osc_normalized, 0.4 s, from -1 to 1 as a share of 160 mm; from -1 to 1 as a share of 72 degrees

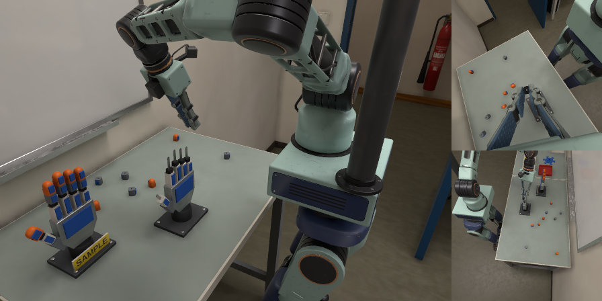R 357 82 278, -10 -45 -89, -97 23 -1, 13. Base. Camera -124 759 644, 42 -77 -48, -87 -49 1

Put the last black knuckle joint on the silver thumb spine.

[0.161, 0.579, 0.154, -0.083, 0.010, 0.148, 0.99, 0.000, 0.000, 0.000]
